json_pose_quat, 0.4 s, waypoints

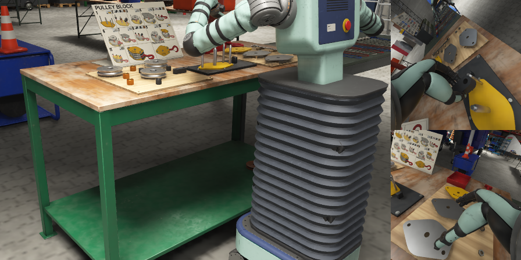R 407 -362 1027, -2 52 -85, 100 4 0, 81, tips 13 -10 103, 18 89 104, 3 90 105. L 474 16 996, 0 0 -100, -18 98 0, 19, tips 11 -24 104, 18 -55 105, 3 -56 105. Base. Camera -827 1322 1248, 70 -62 -35, -66 -75 1
{"right": {"position": [0.407, -0.362, 1.027], "rotation": [0.195, -0.668, -0.693, -0.188], "gripper": 0.081, "thumb": [0.013, -0.010, 0.103], "index": [0.018, 0.089, 0.104], "middle": [0.003, 0.090, 0.105]}, "left": {"position": [0.474, 0.016, 0.996], "rotation": [0.002, 0.089, -0.996, -0.002], "gripper": 0.019, "thumb": [0.011, -0.024, 0.104], "index": [0.018, -0.055, 0.105], "middle": [0.003, -0.056, 0.105]}, "base": [0.000, 0.000, 0.000]}

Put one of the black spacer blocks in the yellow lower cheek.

{"right": {"middle": [0.003, 0.089, 0.105]}, "left": {"position": [0.481, -0.025, 0.984], "rotation": [-0.001, 0.002, -1.000, 0.001], "gripper": 0.004, "thumb": [0.013, -0.039, 0.100], "index": [0.017, -0.045, 0.102], "middle": [0.003, -0.051, 0.103]}}
